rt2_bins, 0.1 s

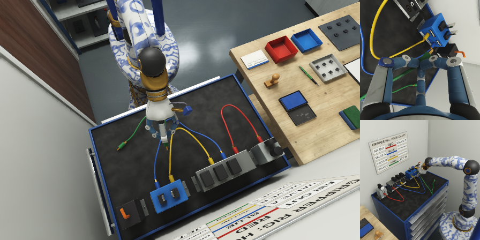R 586 -66 154, 60 -17 -78, 17 -93 33, 4, tips 0 -10 133, 8 4 127, -7 8 134. Base. Camera 767 -82 786, -33 13 -94, 40 92 -1

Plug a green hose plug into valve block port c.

0 134 139 121 128 130 140 255 128 128 128 128 128 128 128 128 128 128 128 128
